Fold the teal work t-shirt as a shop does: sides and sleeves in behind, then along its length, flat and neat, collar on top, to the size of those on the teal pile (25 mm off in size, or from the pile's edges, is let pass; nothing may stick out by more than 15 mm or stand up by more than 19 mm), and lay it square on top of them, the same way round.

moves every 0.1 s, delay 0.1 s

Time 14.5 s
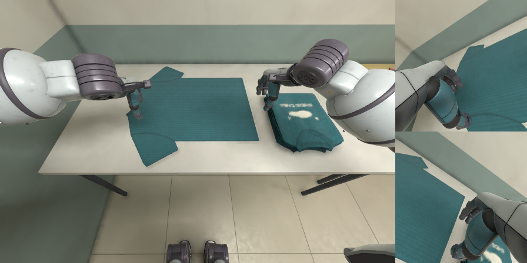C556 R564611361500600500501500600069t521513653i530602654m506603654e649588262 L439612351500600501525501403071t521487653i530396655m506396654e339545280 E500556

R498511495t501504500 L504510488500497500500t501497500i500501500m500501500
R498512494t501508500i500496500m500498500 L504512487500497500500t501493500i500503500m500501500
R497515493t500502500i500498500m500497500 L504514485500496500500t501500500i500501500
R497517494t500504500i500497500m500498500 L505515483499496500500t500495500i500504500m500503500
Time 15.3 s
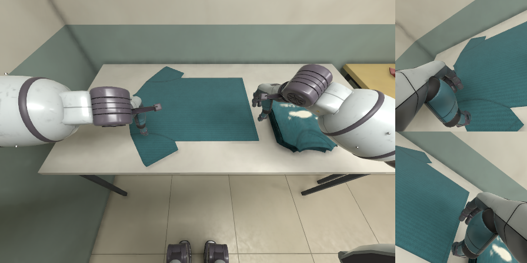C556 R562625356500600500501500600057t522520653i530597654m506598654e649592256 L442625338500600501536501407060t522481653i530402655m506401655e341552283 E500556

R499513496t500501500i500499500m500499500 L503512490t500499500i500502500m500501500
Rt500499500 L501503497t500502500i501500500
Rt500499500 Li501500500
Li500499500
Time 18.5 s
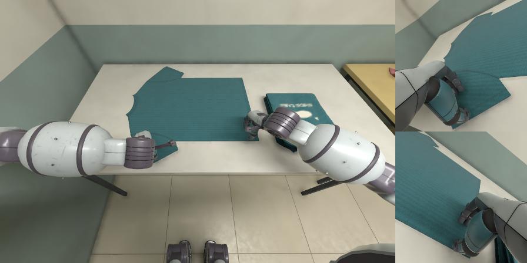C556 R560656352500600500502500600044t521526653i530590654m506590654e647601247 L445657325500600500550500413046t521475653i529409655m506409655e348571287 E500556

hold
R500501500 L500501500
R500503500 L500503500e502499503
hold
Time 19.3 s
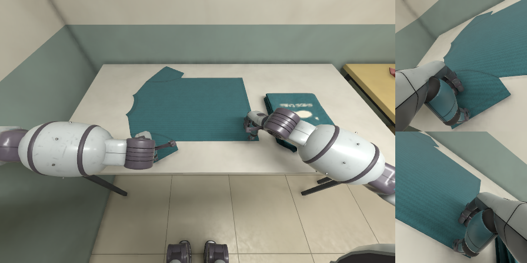C556 R560657352500600500502500600044t521526653i530590654m506590654e647601247 L444657325500600500550500413046t521475653i529409655m506409655e348571287 E500556

R500503500 L500503500
hold
Li500500499
hold
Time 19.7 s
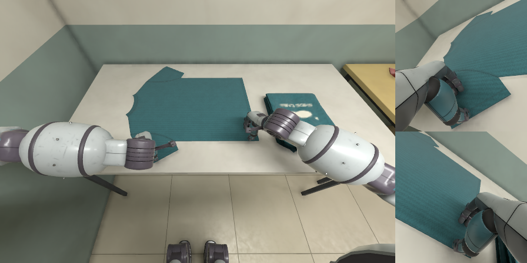C556 R560657352499600501502499600044t521526653i530590654m506590654e646602247 L444658325500600500550500413046t521475653i529409655m506409655e348571288 E500556

hold
Rt500501500i500499500m500499500 L499501501t500499500i500502500m500502500
R500502501t500503500 L499501502501500501500t500496500
R500502502501500500500t501513498i500492499m500496499 L499501502t501487498i500507499m500505499
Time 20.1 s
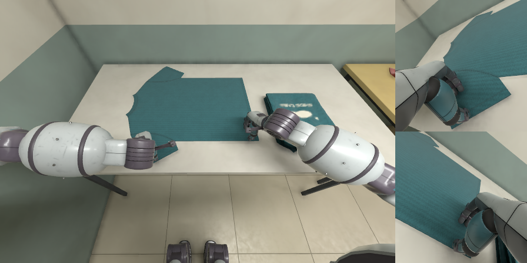C556 R560657352499600501502499600042t521527653i530590654m506590654e646602247 L444658326500600501550501413044t521475653i529410654m506411655e348571288 E500556

R500502503t502522495i500487497m500493498 L499502502t502477495i500513497m500507498
Rt502524494i500485497m500492498 L499502502501500501500t502475494i500515497m500509498
R500502502501500499500t501517495i500488497m500493498 L499501502t501482495i500512497m500508498
R500501502t500510497i500491498m500494499 L499500502501500500500t501490497i500508498m500507498
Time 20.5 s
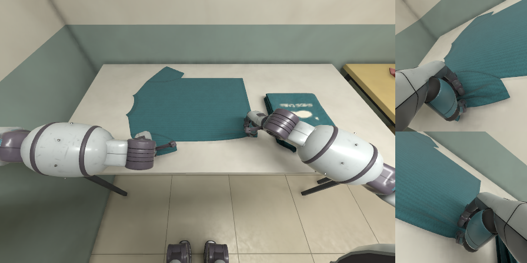C556 R560657353500600502502498600006t523551647i530575651m506581652e646602247 L444658326499600501550502413006t523449647i529426651m506420653e349571288 E500556

R500500502t500506499i500494499m500495500 L499500502t500494499i500506499m500506499
R500500502t500505499i500494499m500495500 L499500502i500506499m500505499
R500500503t501506499i500493499m500495500 L499500502t500494499i500507499m500504500
R500500503t501507498i500492498m500495499 L498500502t500493498i500508498m500504500
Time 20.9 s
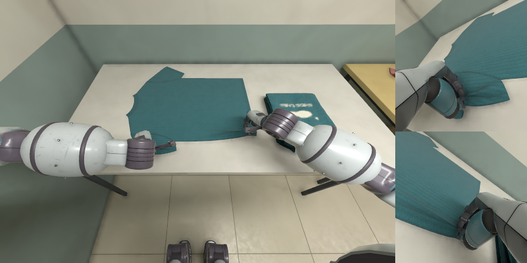C556 R560657354500600502502498600000t523554648i530571652m506575652e646603248 L443658327499600502550502413000t523447648i530428652m506426651e348571287 E500556

R500501503t501508498i500492498m500495500 L498500502t501492498i500509498m500504500
R500501502t501509497i500491497 L499500502t501491497i500510497m500504500
R500501502t501510497m500496500 L499501503t501490497m500504500
R501501503t501511496i499489497m500496499 L498501503t501489496i499512496m500504499
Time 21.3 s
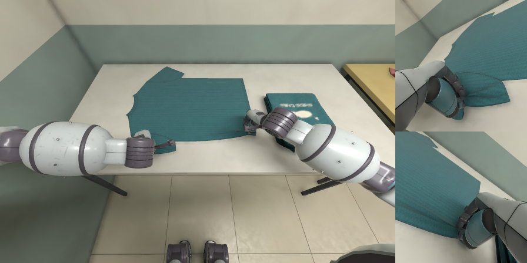C556 R560657355500600502502498600000t523554649i530571652m506571652e645603249 L443658328499600502550502413000t523447649i530428653m506431652e348571287 E500556

R501501503t501511496m500496499 L498501502t501488496
R500501503t501512496i499488496 L499501502i500513496m500503500
Ri500488496m500497499 L499501502m500503500
R501502503t501513495m500497499 L498501503t501487495i500514495
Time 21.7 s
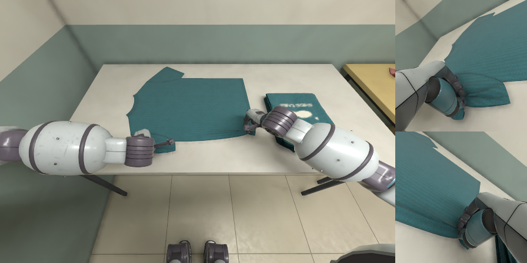C556 R560657356500600502502498600000t522555649i530570653m506568652e645603249 L442658329499600502550502413000t523447649i530429653m506433652e348571287 E500556

R501502503i500488495m500497499 Lt501486495i499514495m500503499
Rt502512495i499488495m500497499 L499501502m500503499
Ri499489496 L500501501i499515495
Lt501485494m500504499
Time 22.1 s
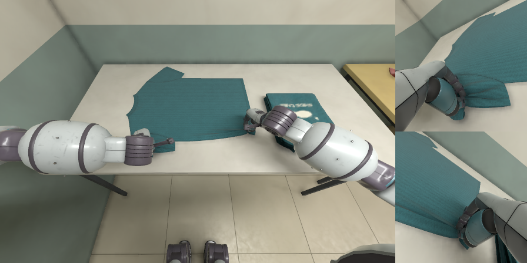C556 R560657357500600502501498600000t522556649i530568653m506567652e645603250 L442658330499600502550502413000t523447650i530429654m506434652e348570287 E500556

Rt502513495m500497499
Ri500488495 Lt501484494i500515494
Li500516494
Rm501496499 Lt501483493i499516494m501504498
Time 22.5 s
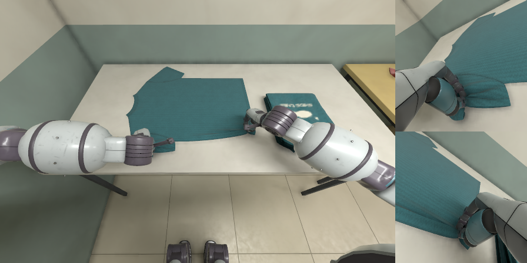C556 R560657357500600502501498600000t522556649i530568653m506567652e645603250 L442658330499600502550502413000t523447650i531429654m506434652e348570287 E500556

hold
Rt502514495
Ri499487495
Rm500496498
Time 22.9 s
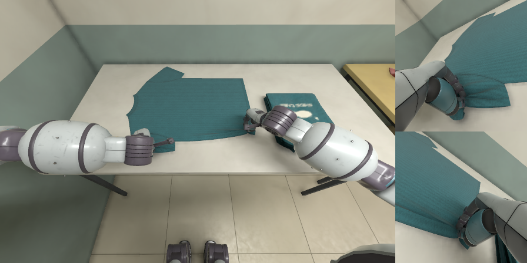C556 R560657357500600502502498600000t522557650i531568653m506567653e645603250 L442658330499600502550502413000t523447650i529430654m506434652e348570287 E500556

Rt502514494m500495498
hold
R501502501 L500499500
R500500501499500500500t502515494i499486495 L500495501
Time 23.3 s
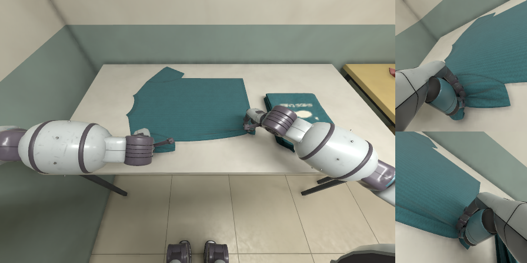C556 R560657357500600502501498600000t522557650i531568653m506567653e645603250 L442657330499600502550502413000t522447650i529430654m506434652e347570287 E500556

R500499501 L500490502499500500500
R501497501498500500500m500495498 L500486503498500499500e498489501
R501496502497500500500i498486494m500494498 L500484504498501499500
R500495502497500500500t503516493 L500482505
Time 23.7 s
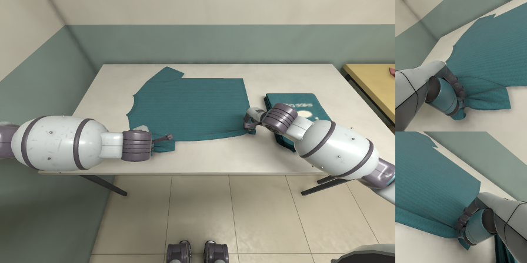C556 R560656357500600499501501600000t521557650i531567654m506566653e645603251 L442652331500600500550500413000t522447650i529430654m506434652e346567286 E500556

R500494503497500500500 L500480507498502499500
R500493504497500500500i499485494 L500479509497502498500
R500493504496500500500 L500479512497503498500e496484499
R500493505496500500500 L499479514497504499500e496483500
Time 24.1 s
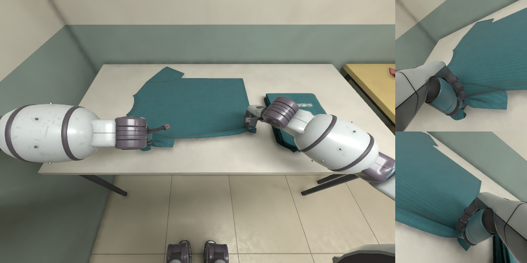C556 R560653358500600494501506600000t521557650i530568654m506566653e644602254 L442643335502600497547496412000t522447650i529430654m506434652e345561286 E500556

R500494506496500500500 L500478517498505499500e497484499
R500494506496500500500e495502509 L500479518498505499500e497486498
R501493506496500500500 L499480519497506499500e497486499
R500496505495500500500 L499481519497507499500e497487499
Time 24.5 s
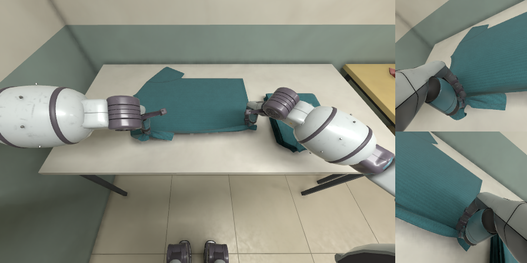C556 R560650360500599488501512599000t521557650i530568654m506566653e642602259 L442634342502600492539492408000t522447650i529430654m506434652e343555286 E500556

R500494507496500500500 L500480521497507498500
R500494507496500500500 L500482521497508498500
R500495507495500500500 L500482522497509499500
R500494508495500500500 L500484523497509499500
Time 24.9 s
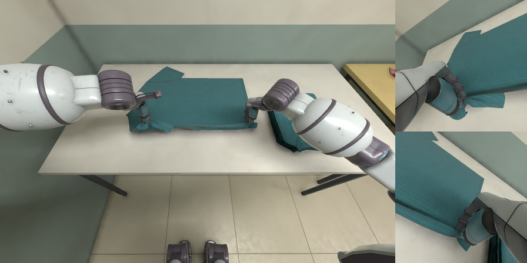C556 R560648363499598482501518598000t521557650i530568654m506566653e640602264 L442626351503599487528487405000t522447650i529430654m506434652e343550286 E500556

R500496508496500499500 L500485525498509499500
R500496508496500500500 L500487525498509499500e502490505
R500497508496500500500 L500490524498509499500e503490506
R500496508497500500500 L500492524498508499500
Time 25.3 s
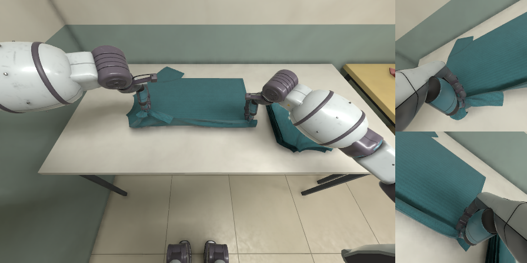C556 R560646366499597475501525597000t521557650i530568654m506566653e637601269 L442620362502599483514483402000t522447650i529430654m506434652e344546288 E500556

R500498507497500500500 L500494523498508499500
R500500507497500500500 L500498521498508500500
R500500507497500500500 L500500520498507500500
R500500506497500500500 L500501518498506500500
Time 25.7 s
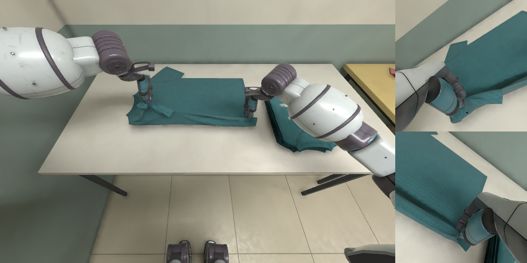C556 R560645369499596471501529596000t521557650i530568654m506566653e635601273 L442619371500598479502479402000t522447650i529430654m506434652e347545292 E500556

R500500505498500500500 L500501516499505500500
R500500504499500500500 L500501513499504499500
R500500502499500500500 L500501508499503499500
L500501504
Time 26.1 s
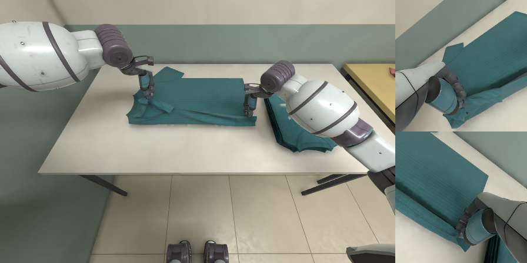C556 R560645371499595468501532595000t521557650i530568654m506565653e634601275 L442619377499597477496477403000t522447650i529430654m506434652e349546295 E500556

hold
L500500499501500500500
L500500499
hold
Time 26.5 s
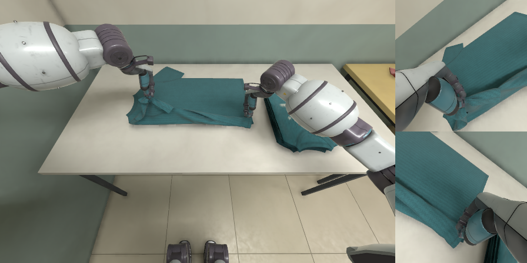C556 R560645371499595468501532595000t521557650i530568654m506563652e634601275 L442619377499597477496477403000t522447650i529430654m506434652e349546295 E500556

hold
hold
hold
hold
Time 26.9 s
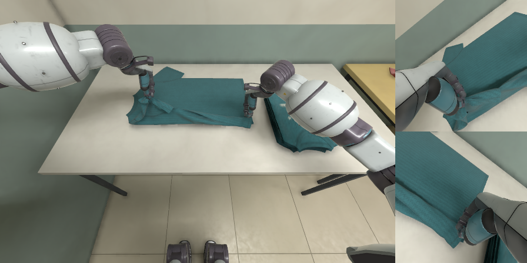C556 R560645371499595468501532595000t521557650i530568654m506563652e634601275 L443619377499597477496477403000t522447650i529430654m506434652e349546295 E500556

hold
hold
hold
hold
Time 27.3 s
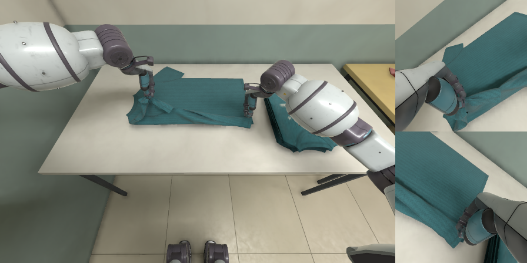C556 R560645371499595468501532595000t521557650i530568654m506563652e634601275 L443619377499597478496478403000t522447650i529430654m506434652e349546295 E500556

hold
hold
hold
hold
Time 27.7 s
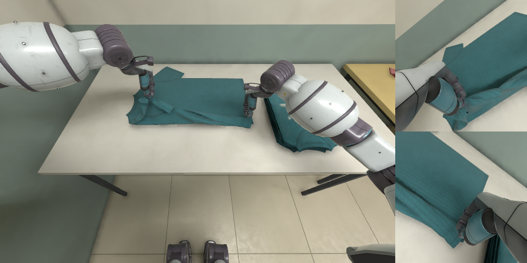C556 R560645371499595468501532595000t521557650i530568654m506563652e634601275 L443619377499597478496478403000t522447650i529430654m506434652e349546295 E500556

hold
hold
hold
hold
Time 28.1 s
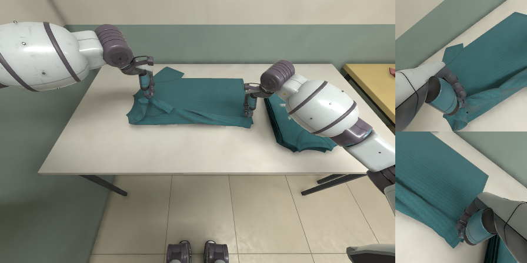C556 R560645371499595468501532595000t521557650i530568654m506563652e634601275 L443619377499597478496478403000t522447650i529430654m506434652e349546295 E500556

hold
L500501504500502500500
L500503509500504500500e503498504
L500505512501505500500e503498504
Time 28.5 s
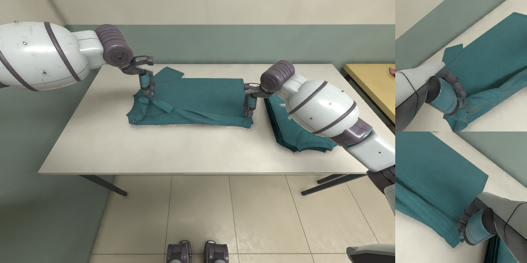C556 R560645371499595468501532595000t521557650i530568654m506563652e634601275 L443620379498597478493478403000t522447650i529430654m506434652e350545296 E500556

L500506513502506500500
L500508514502506499500
R500500500 L500509516502507499500
L500510517503508500500
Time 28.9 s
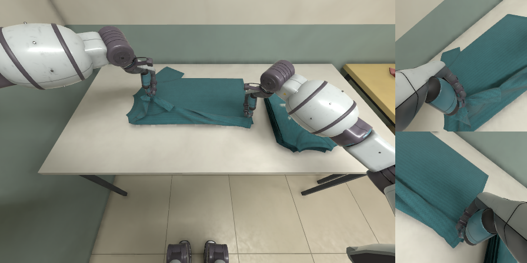C556 R560645371499595468501532595000t521557650i530568654m506563652e634601275 L443623385497598480483480404000t522447650i529429654m506434652e351547298 E500556

L500512519504508500500
L500514519504508499500
L500515518504508499500
L500516518504508499500
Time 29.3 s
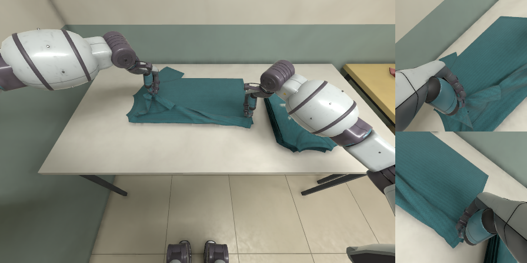C556 R560645371499595468501532595000t521557650i530568654m506563652e633601275 L443629394495599486471485406000t522447650i529429654m506434652e354550300 E500556

L500518518505508498500e505507504
L500521518506507497500
L499522517506507497500
L499524514506507498500
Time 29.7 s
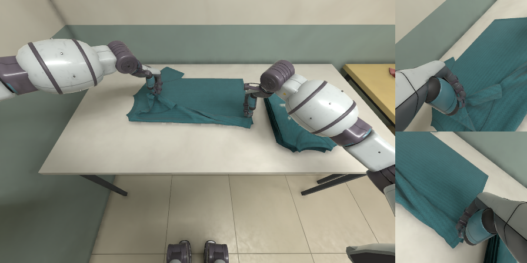C556 R560646371499595468501532595000t521557650i530568654m506563652e633602275 L443638402497600493460493409000t522447650i529429654m506434652e356555302 E500556

L499522513506506498500
L499520511506505497500
L500518508505505497500
L500516505505504497500
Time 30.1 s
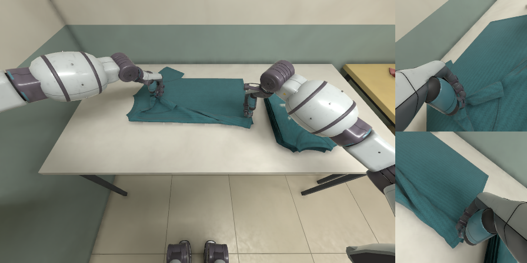C556 R560645371499595468501532595000t521557650i530568654m506563652e634602275 L443647407501600501452501412000t522446650i529429654m506434652e357561301 E500556

L500513505505503497500e500506499
L498512504504502498500
L499510502503502498500
L500509501503502498500
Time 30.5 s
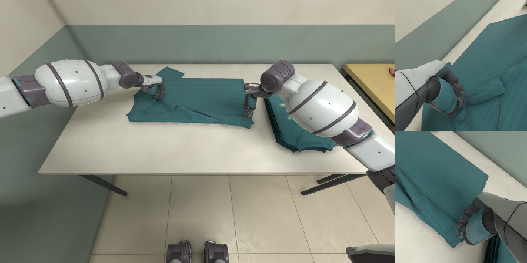C556 R560645371499595468501532595000t521557650i530568654m506563652e634601275 L443652409504600507449508415000t522446650i529429654m506434652e357563301 E500556

L500506501
L500503501501501499500
hold
hold
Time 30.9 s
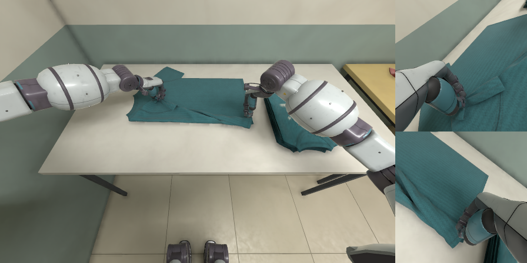C556 R560645371499595468501532595000t521557650i530568654m506563652e634601275 L443654409506599509447510416000t522446650i529429654m506434652e357564300 E500556

hold
hold
L499503499503500498500
L499504499506500497500
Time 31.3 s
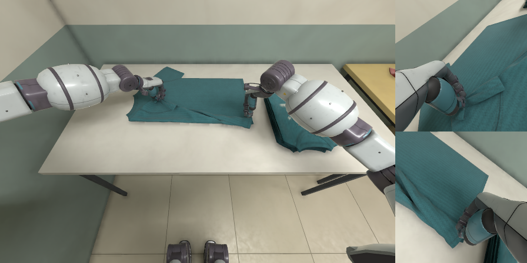C556 R560645371499595468501532595000t521557650i530568654m506563652e633601275 L443654409507599510447512416000t522446650i529429654m506434652e356565299 E500556

L498505498507500497500
L499503499506500496500
L499503499505500497500
L500503499504500498500
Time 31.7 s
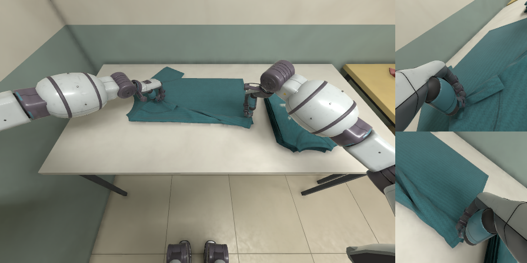C556 R560645371499595468501532595000t521557650i530568654m506563652e634602275 L443656409512598519448522417000t522446650i529429654m506434652e354569295 E500556

L501501501t501489496i500512495m500502499
L502499503501500499500t500501500i500504498m499497501
L503499505501500499500t499512503i500496500m499491502
L504500506501500499500t499510503i500498501m500493502
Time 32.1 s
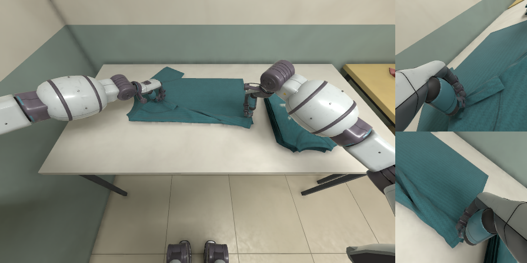C556 R560645371499595468501532595000t521557650i530568654m506563652e634601275 L444656410513597521449525418000t522450651i530430653m506431653e354571295 E500556

L504499507t499513502i500494501m500493501
L504499507t499508501i500498500m500498500
L504499508t500510501i500496500m500496500
L505499509t500505500i500498500m500499500
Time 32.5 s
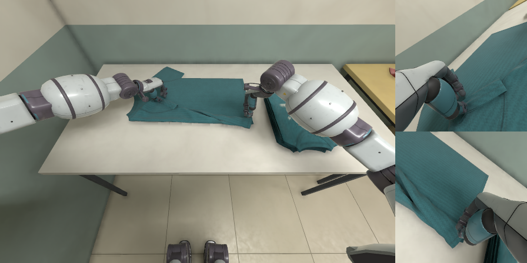C556 R560645371499595468501532595000t521557650i530568654m506563652e634602275 L445655414514597522449526418018t521463654i530425654m506425654e356571297 E500556

L506499509t500506500i500496500m500496500
L506499509t500502500i500498500m500498500e507498508
L505499509t500504499i500495500m500495500e507498508
L505499509t500502499i500497500m500497500e506499507
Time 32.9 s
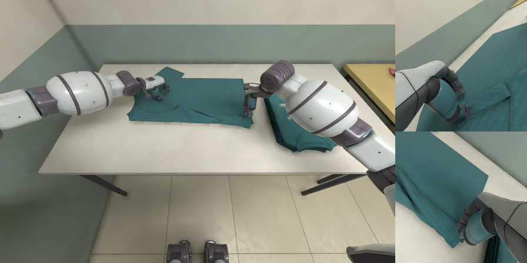C556 R560645371499595468501532595000t521557650i530568654m506563652e633601275 L448655418514597522449526418027t521468654i530421654m506421654e360570301 E500556

L505500508t501505499i500495500m500495500e506500507
L504500508t501503500i500497500m500497500e506500506
L505500509t501505500i500495500m500495500e507500506
L506500509e508500507
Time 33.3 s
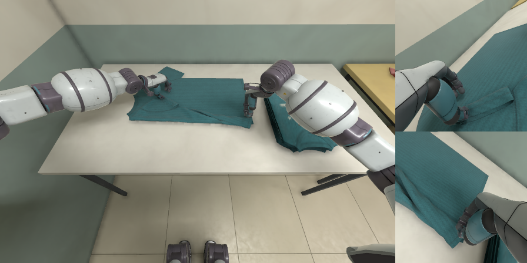C556 R560645371499595468501532595000t521557650i530568654m506563652e634601275 L450654421514597522449526418036t522473653i530416654m506416654e363570304 E500556

L506500510t500506500i500494500m500494500e509500508
L506500511t500508500i500493500m500493500e509500508
L507500511e509500509
L507500510t500503500i500498500m500498500e509500508
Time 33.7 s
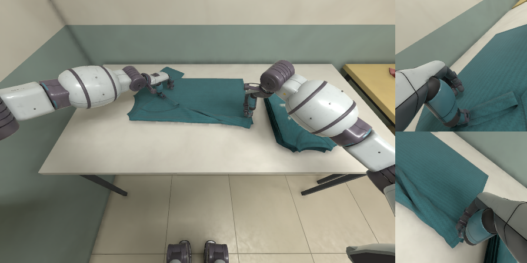C556 R560645371499595468501532595000t521557650i530568654m506563652e634602275 L453654426514597522449526418053t521481653i530408654m506408654e367569308 E500556

L506500510i500499500m500499500e509500508
L506501511e510500508
L507501510t500498500e510500508
L506497511t500498500
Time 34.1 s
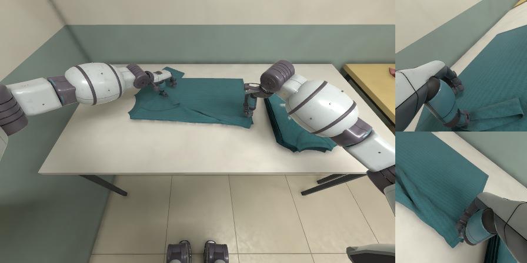C556 R560645371499595468501532595000t521557650i530568654m506563652e634601275 L456654430514597522449526418054t522481653i530407655m506407654e371569311 E500556

L506496510499500501500t500497501
L505495509t500497500
L505493509499500501500
L505493507498499501500
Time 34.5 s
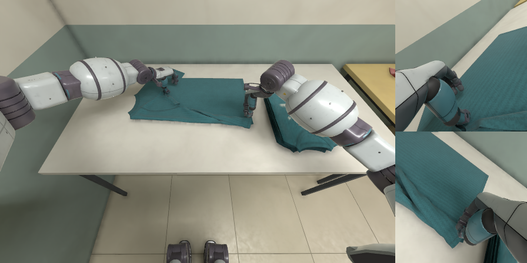C556 R560645371499595468501532595000t521557650i530568654m506563652e633602275 L458653434513597520449524418050t522478653i530407655m506407654e375567315 E500556

L504490507498499501500
L503489507498499502500
L503488506497498502500
L503486506497498502500
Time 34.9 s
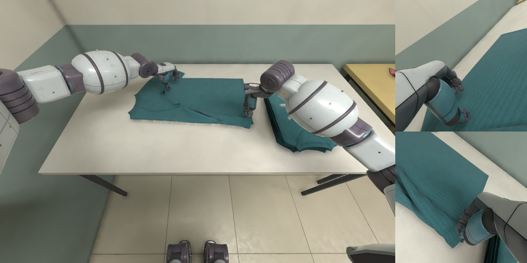C556 R560645371499595468501532595000t521557650i530568654m506563652e634602275 L460648437510598517450519416050t522478653i530407655m506407654e378564318 E500556

L502484505496497502500
L502484504496497502500e506486507
L501491502
L501496501
